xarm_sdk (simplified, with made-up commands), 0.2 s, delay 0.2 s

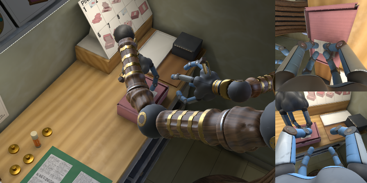R 462 -164 965, 82 -23 -53, -55 -58 -59, 90, tips 0 -54 179, 55 0 179, 0 55 179, -54 0 179. L 598 -92 888, -41 0 -91, 63 72 -29, 27, tips 0 22 177, 25 0 179, 0 -25 179, -23 0 178. Base. Camera 171 737 1983, 32 -56 -77, -85 -53 4
right.set_servo_cartesian([462.2, -164.2, 964.8, -131.7, -37.2, -77.8])
right.set_gripper_position(391)
right.move_thumb(0.0, -54.4, 178.7)
right.move_index(54.7, -0.2, 178.7)
right.move_middle(0.3, 55.0, 178.7)
right.move_ring(-54.3, -0.2, 179.0)
left.set_servo_cartesian([598.4, -92.1, 887.5, -162.4, -17.4, 133.7])
left.set_gripper_position(118)
left.move_thumb(0.0, 22.0, 177.3)
left.move_index(24.6, -0.1, 178.8)
left.move_middle(0.0, -24.7, 179.0)
left.move_ring(-22.8, -0.2, 178.1)
base.move(0.0, 0.0, 0.0)

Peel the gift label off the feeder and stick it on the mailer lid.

right.set_servo_cartesian([462.6, -164.3, 964.6, -131.7, -37.2, -77.7])
right.set_gripper_position(392)
right.move_thumb(0.0, -54.5, 178.7)
right.move_index(54.9, -0.2, 178.6)
right.move_middle(0.3, 55.1, 178.6)
right.move_ring(-54.9, -0.2, 178.8)
left.set_servo_cartesian([595.3, -93.2, 892.8, -162.1, -17.5, 133.4])
left.set_gripper_position(156)
left.move_thumb(0.0, 31.0, 181.4)
left.move_index(24.8, 0.0, 178.8)
left.move_middle(0.0, -24.4, 179.2)
left.move_ring(-27.8, 0.9, 180.1)
base.move(0.0, 0.1, 0.0)
